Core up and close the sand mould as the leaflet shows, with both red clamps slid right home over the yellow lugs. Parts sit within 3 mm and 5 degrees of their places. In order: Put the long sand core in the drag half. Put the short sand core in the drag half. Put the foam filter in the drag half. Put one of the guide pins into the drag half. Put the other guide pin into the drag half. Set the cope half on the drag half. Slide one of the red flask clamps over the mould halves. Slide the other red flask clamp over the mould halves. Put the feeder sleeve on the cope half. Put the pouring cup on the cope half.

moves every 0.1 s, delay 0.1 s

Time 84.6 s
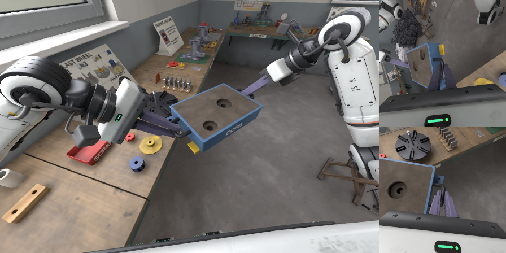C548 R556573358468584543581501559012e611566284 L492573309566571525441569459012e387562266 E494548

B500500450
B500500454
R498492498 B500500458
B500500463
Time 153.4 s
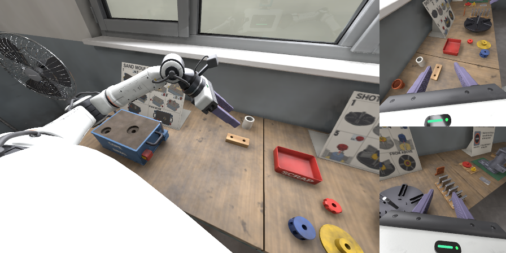C545 R704589215570559541550500414060e605524139 L544577340577564502504499400074e424563329 E535545

L533523540501491500500
L532524540501491500500
L533523540501491499500
L533524539501491499500
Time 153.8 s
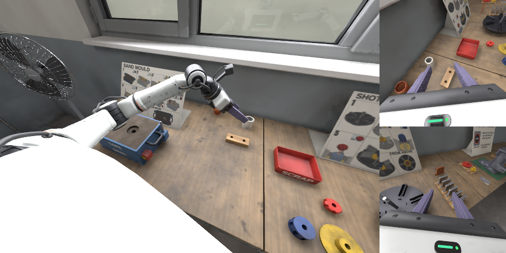C545 R704589215570559541550500414060e605524139 L561589360575565513518499402074e444569331 E535545

L532526538501491500500
L531529536501492500500
L526531528501494499500
L519532520501496499500
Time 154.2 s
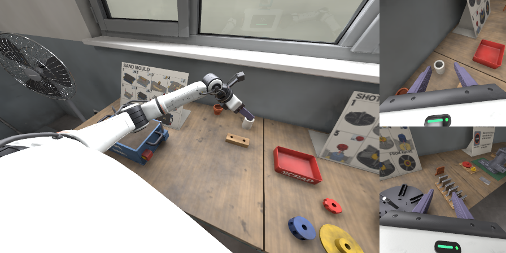C545 R704589215570559541550500414060e605524139 L573599373573565521528499404074e456570330 E535545

L511524512
L505515505501498500500
L502507502
hold
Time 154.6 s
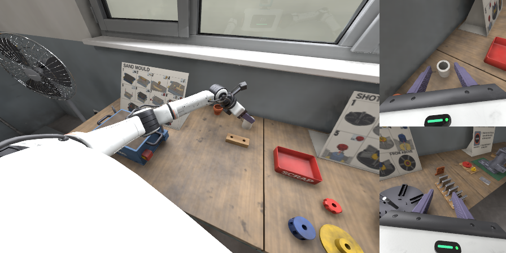C545 R704589215570559541550500414060e605524139 L579610379573564524531500405074e464573328 E535545

hold
hold
L503505501
L507510501
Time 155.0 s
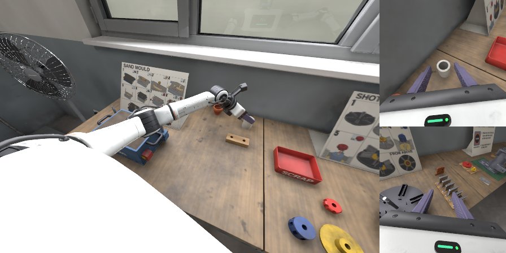C545 R704589215570559541550500414060e605524139 L580610379573564525532500405074e464573328 E535545

L511516502
L513519503
L510517503
L507512502
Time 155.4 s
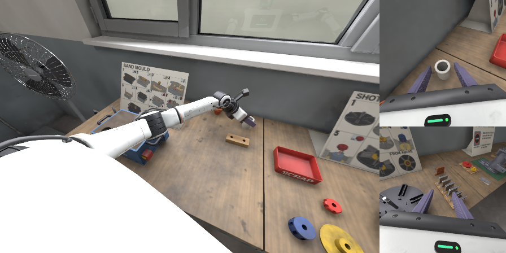C545 R704589215570559541550500414060e605524139 L584618380573564524532500405074e470574326 E535545

L504508502
L503505501
hold
hold
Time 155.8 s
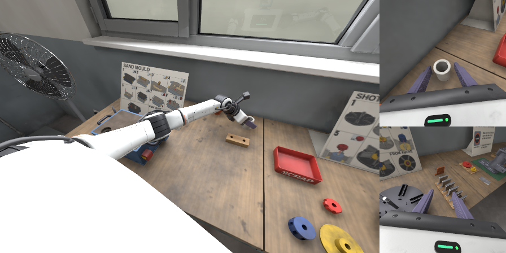C545 R704589215570559541550500414060e605524139 L586621381573564524532500405074e474574324 E535545

L500500501500500500471
hold
L500499500
hold
hold
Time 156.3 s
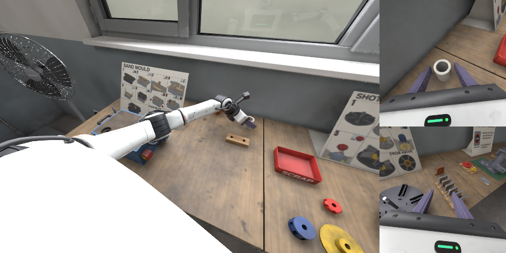C545 R704589215570559541550500414060e605524139 L586621381573564524532500405072e474574324 E535545

hold
hold
hold
L500493500
L499484500
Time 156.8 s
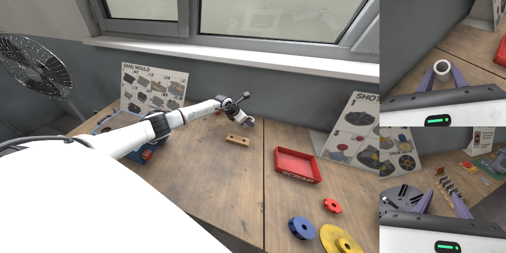C545 R704589215570559541550500414060e605524139 L586621381573564524532500405048e474574324 E535545

L496471500
L491462498
L480463495
L468469493
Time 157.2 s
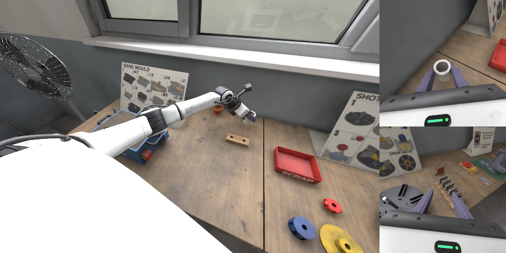C545 R704589215570559541550500414060e605524139 L584609381573564525532500405048e470571327 E535545

L458474491499499500500
L453477489
L451478488
L450478489499500500500
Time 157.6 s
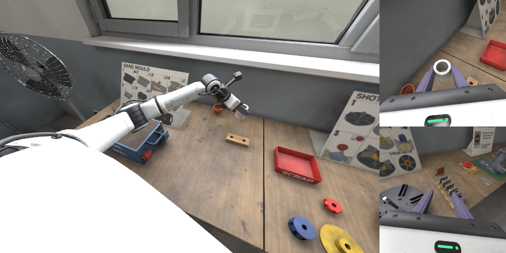C545 R704589215570559541550500414060e605524139 L567597377572564526534500406048e451570331 E535545

L450478489499499500500
L451478489
L451478489500500500500
L450479489500499500500
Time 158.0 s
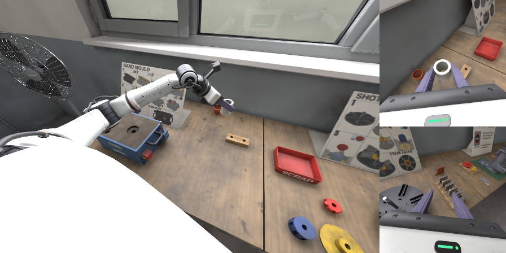C545 R704589215570559541550500414060e605524139 L545587372572564527535500406048e429566329 E535545

L449482488
L448484489
L447487489499500500500
L447490488499499500500
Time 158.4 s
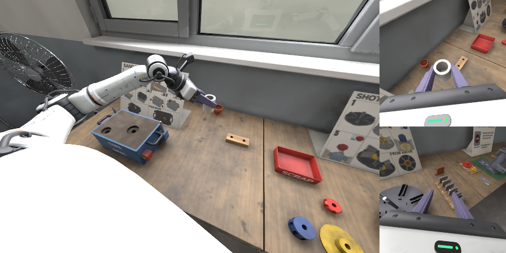C545 R704589215570559541550500414060e605524139 L523579367572564528536500407048e407556322 E535545

L447493488
L447497488
L446500488500499500500e472431449
L445502490500498500500
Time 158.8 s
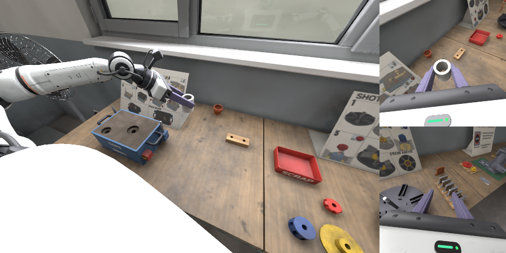C545 R704589215570559541550500414060e605524139 L500576361571564528537500407048e387530305 E535545

L445503491
L445506490500499500500
L446508489
L446508488500499501500
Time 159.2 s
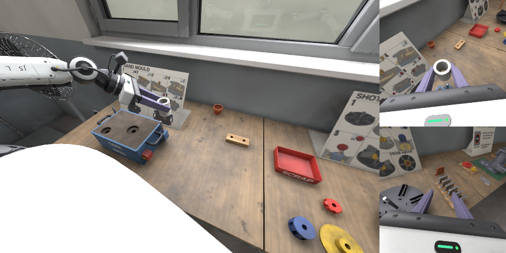C545 R704589215570559541550500414060e605524139 L476577356571564530540500408048e378516282 E535545

L446508488499499501500
L447509488499499501500
L452515490
L460520492
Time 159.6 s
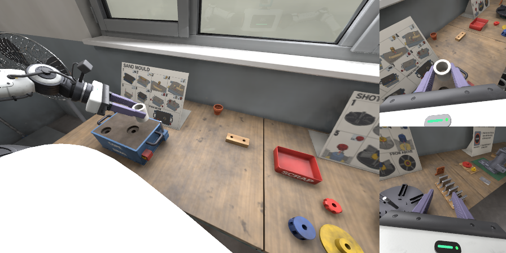C545 R704589215570559541550500414060e605524139 L452580351570564532542500409048e375518264 E535545

L476522495
L490520498
L498515500
L500508500
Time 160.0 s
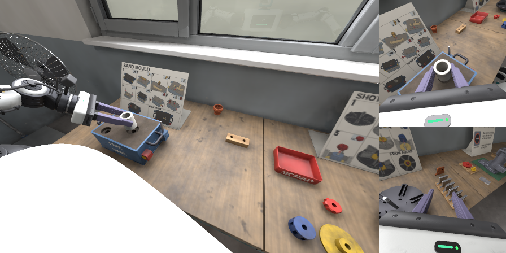C545 R704589215570559541550500414060e605524139 L441589348570564531541500409048e374522259 E535545

L500504500500499500500
hold
hold
L500499500
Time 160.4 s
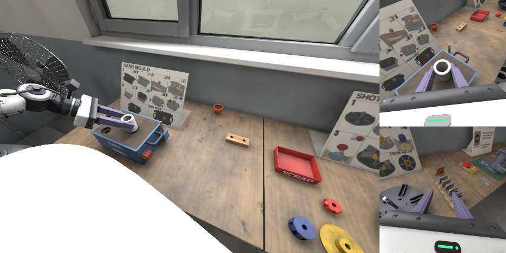C545 R704589215570559541550500414060e605524139 L441592349570564532542500409048e374522259 E535545

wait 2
L500501500
L501503500
L501505500
L500506500
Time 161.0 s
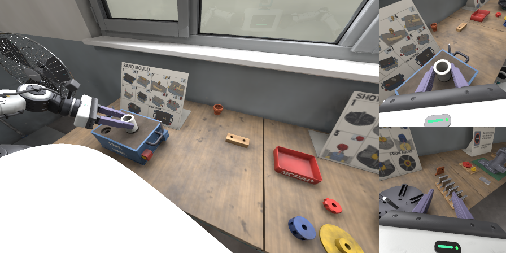C545 R704589215570559541550500414060e605524139 L441592349570564532542500409048e374523259 E535545

L500506500
L500506500
L500506500
L500506500
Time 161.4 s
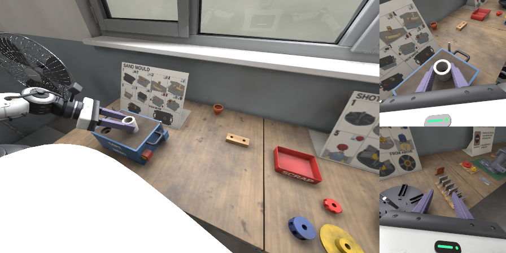C545 R704589215570559541550500414060e605524139 L441595349570564532542500409048e373523260 E535545

L500504500
hold
hold
L500501500500500500518
hold
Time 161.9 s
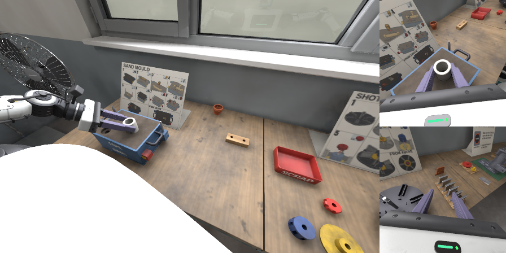C545 R704589215570559541550500414060e605524139 L441596349570564532542500409048e373524261 E535545

hold
hold
L500500500
hold
L497495499
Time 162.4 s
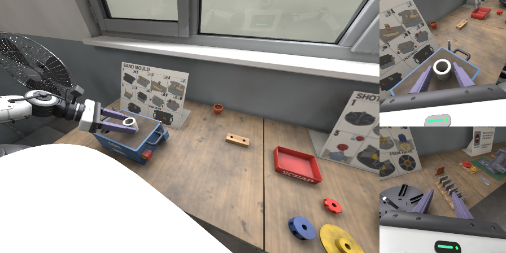C545 R704589215570559541550500414060e605524139 L441597348570564532542500409066e373524261 E535545

L492486497
L494479499500500500516
L502476506500500501500
L516484516e501495517
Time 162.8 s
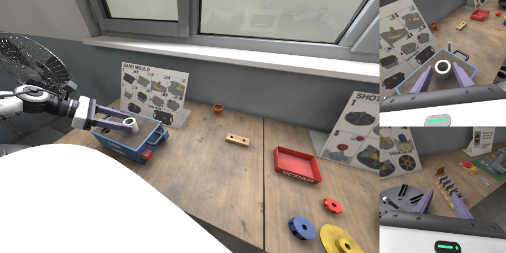C545 R704589215570559541550500414060e605524139 L439591348570564532542500409066e374522258 E535545

L531499526500500501500e501501535
L540510533501500501500
L543512534501500502500
L543512534
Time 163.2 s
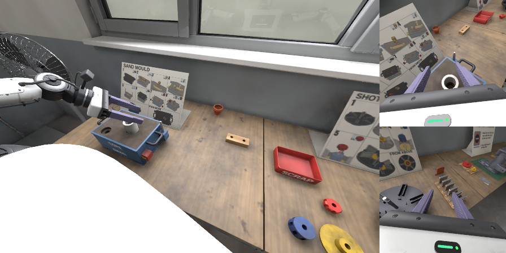C545 R704589215570559541550500414060e605524139 L451589358569565532542501409082e375522272 E535545

L543512533501499501500
L544509531501498501500
L546504526501498501500
L549496518501497501500
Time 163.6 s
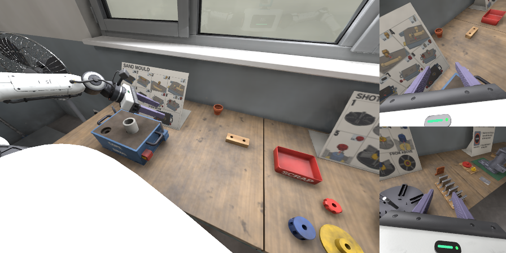C545 R704589215570559541550500414060e605524139 L470594372567567533542502409082e381526294 E535545

L551488509501496500500
L552483504501495499500
L552481504501495498500
L552484507501494498500e529528531
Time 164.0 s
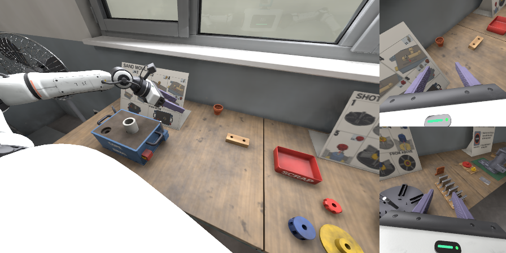C545 R704589215570559541550500414060e605524139 L495589378565566537547503412082e391540311 E535545

L551490512500493498500
L549499520500493498500
L545510527500493499500
L541517532500493499500
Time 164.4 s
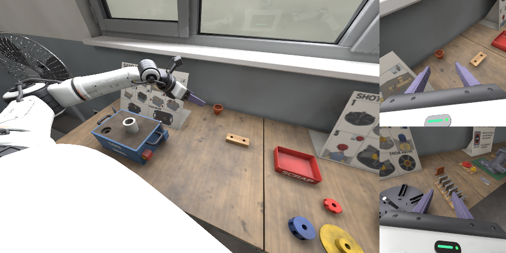C545 R704589215570559541550500414060e605524139 L514586383563565542555502416082e404549322 E535545

L537522534500493499500
L535525534500493499500
L533528533500493499500
L528532528500495499500
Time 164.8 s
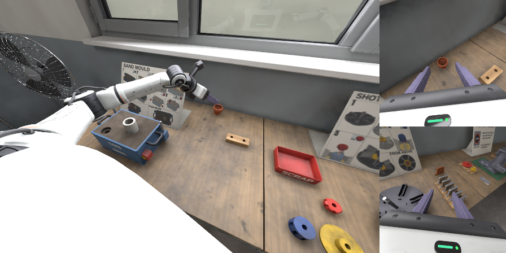C545 R704589215570559541550500414060e605524139 L532594397559565548563500422082e426559331 E535545

L521534522501496500500
L513529515
L506520508
L501512504
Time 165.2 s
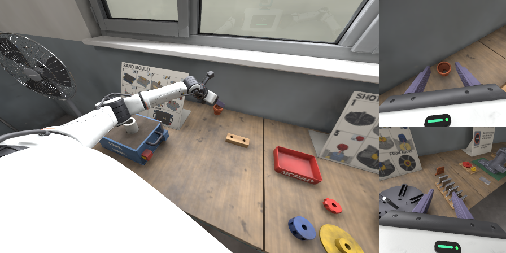C545 R704589215570559541550500414060e605524139 L542607407557564551567500426082e441565332 E535545

hold
L499502500
hold
hold
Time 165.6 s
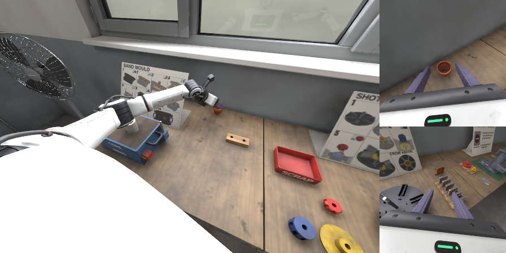C545 R704589215570559541550500414060e605524139 L543610408556564552567500426082e442566332 E535545

L502504502
L506510503
L510516505
L511520507
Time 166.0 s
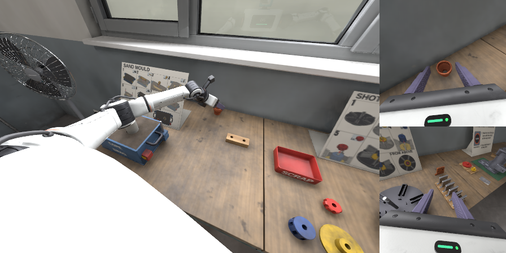C545 R704589215570559541550500414060e605524139 L544612409556564552567500426082e444567332 E535545

L508517507
L505513505
L503508503
L503505501
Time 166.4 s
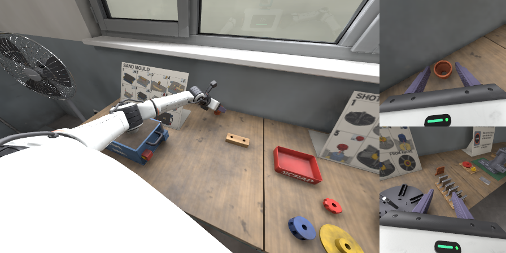C545 R704589215570559541550500414060e605524139 L547619412556564552567500426082e450569331 E535545

hold
L500500501
hold
L500500500500500499471
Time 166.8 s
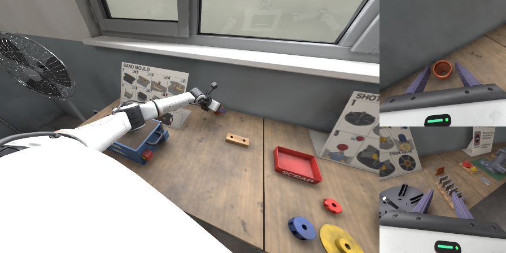C545 R704589215570559541550500414060e605524139 L548621412556564552567500426082e451570331 E535545

L500500500
hold
hold
hold
hold
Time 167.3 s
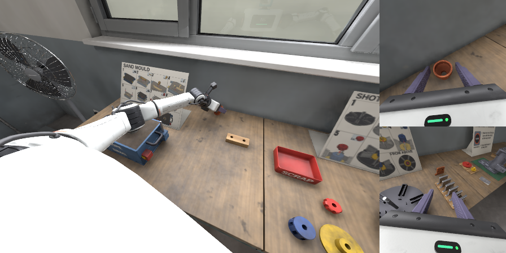C545 R704589215570559541550500414060e605524139 L548621412557564552567500426082e451570331 E535545

hold
hold
hold
hold
L500500500500500501495
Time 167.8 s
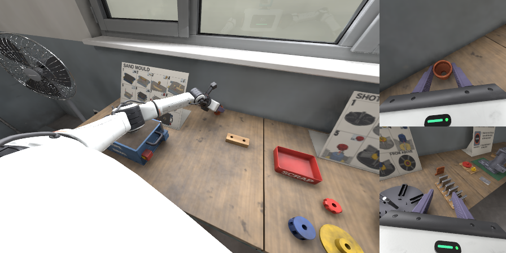C545 R704589215570559541550500414060e605524139 L548621412557564552567500426058e451570331 E535545

hold
hold
L500493500
L500483500e496491504
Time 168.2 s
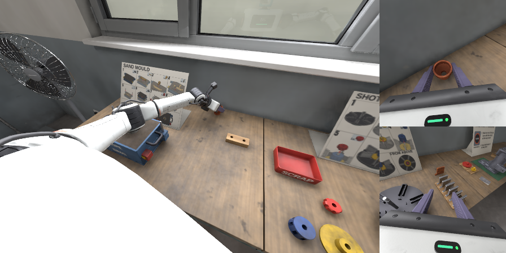C545 R704589215570559541550500414060e605524139 L548621412556564552567500426058e451570331 E535545

L500469500500500499500e493486506
L498461498
L495455497
L492453496
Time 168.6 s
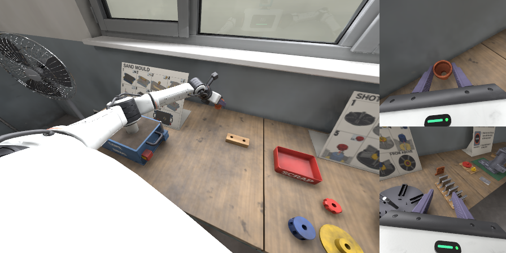C545 R704589215570559541550500414060e605524139 L547607412557564552568500426058e448565333 E535545

L488451495499501500500
L486448493
L483448492500502500500
L480450491
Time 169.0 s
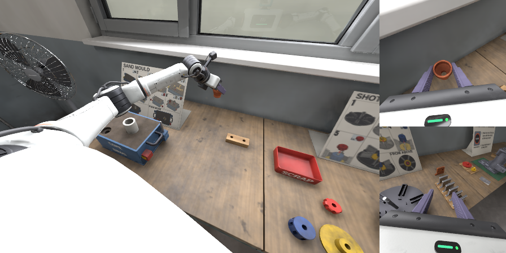C545 R704589215570559541550500414060e605524139 L542585409557564551567499426058e442557335 E535545

L474455488500502500500
L468460484500502500500
L461468481500503500500
L456476480499504500500
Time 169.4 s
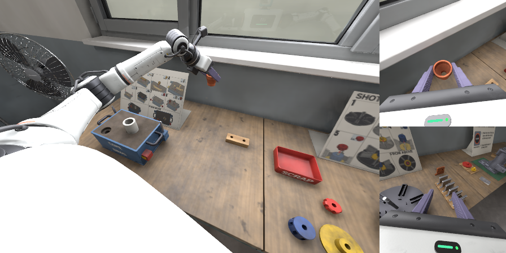C545 R704589215570559541550500414060e605524139 L529566403559564550565500424058e431550334 E535545

L452485478499504500500
L451492477499503500500
L450496477500503500500
L450499477500504500500
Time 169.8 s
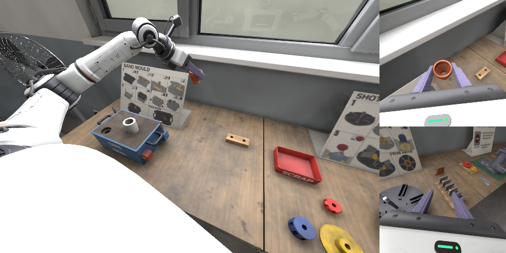C545 R704589215570559541550500414060e605524139 L508559393561564547561500421058e410545327 E535545

L450500476499504500500
L450500476499504500500
L449500477500504500500
L449500477500504501500e468470449
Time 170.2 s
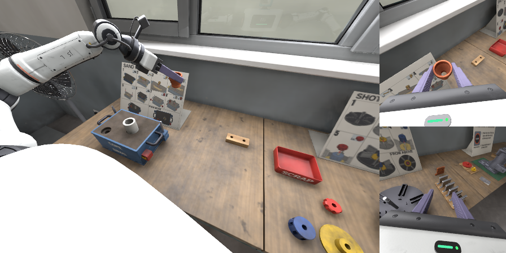C545 R704589215570559541550500414060e605524139 L486559382564564544557500418058e389536309 E535545

L449500477499503501500e475477450
L450500477499503500500e480485451
L449500477500504500500e484491452
L449500477500504500500e487499455
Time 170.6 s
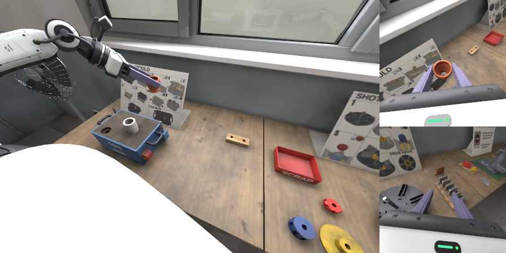C545 R704589215570559541550500414060e605524139 L464559372565564540553500415058e378525287 E535545

L449501477499503500500
L449503477499503500500
L449505477500503500500
L449508477500504501500
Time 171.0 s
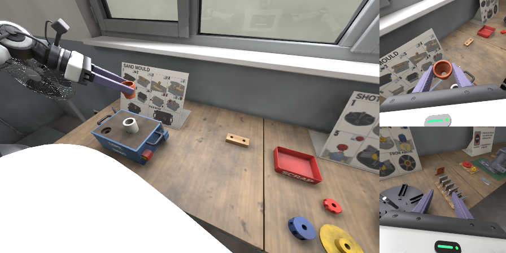C545 R704590215570559541550500414060e605524139 L440560360568564537548500412058e373527264 E535545

L451515478499504501500
L454522479499503500500
L459532482500502500500
L466540485500502501500
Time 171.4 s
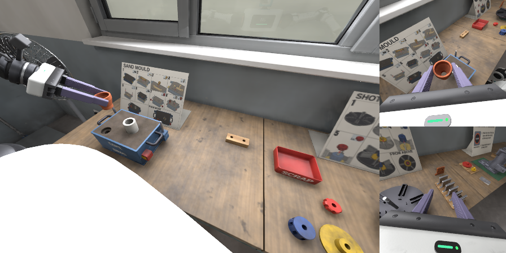C545 R704590215570559541550500414060e605524139 L422568352570563534544499410058e373530255 E535545

L475543489e500515492
L482542492499501501500e499516497
L490534495e501511498
L496523498
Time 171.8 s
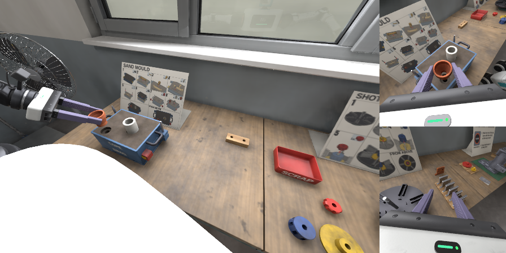C545 R704589215570559541550500414060e605524139 L412586347570564532542499409058e373537251 E535545

L499514500500500501500
L500507500
L500503500
hold
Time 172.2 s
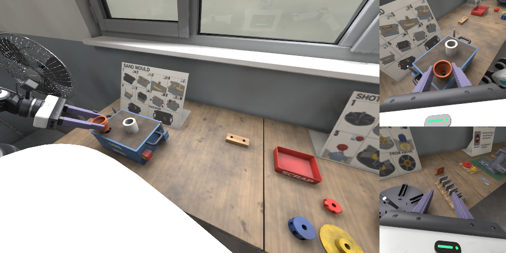C545 R704590215570559541550500414060e605524139 L412591347570564532542500409058e373538251 E535545

hold
L500500500
L500502500
L501504501
L501505501500500499500
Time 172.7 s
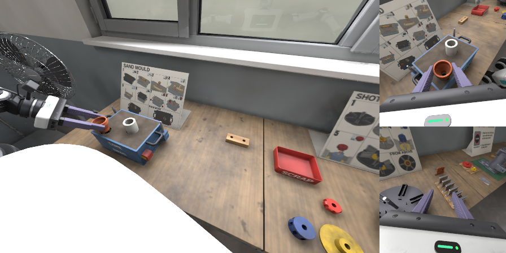C545 R704590215570559541550500414060e605524139 L412592347570564532542500409058e373539251 E535545

L500505500
L499505500
L499506500
L500506500
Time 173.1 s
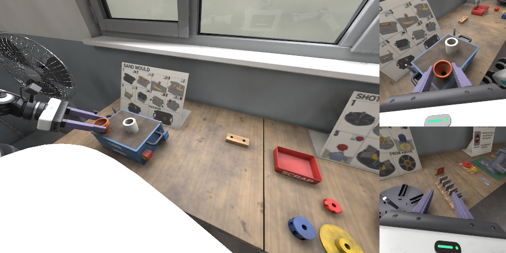C545 R704590215570559541550500414060e605524139 L412595347570564532542499409058e373540252 E535545

L500505500
L500504500
hold
hold
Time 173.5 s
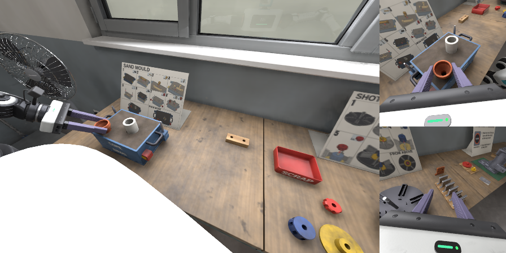C545 R704590215570559541550500414060e605524139 L412596348570564532542499409058e373540252 E535545

L500501500500500500516
hold
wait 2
L500500500
hold
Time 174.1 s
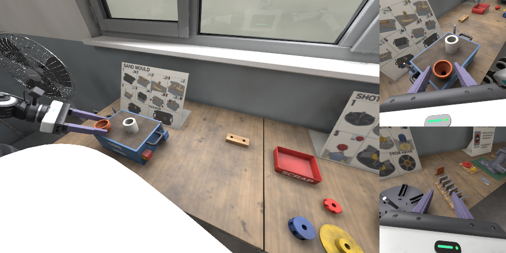C545 R704590215570559541550500414060e605524139 L412597347570564532542499409074e373540252 E535545

L499498499
L496492498
L491485497
L483476496
L476470496
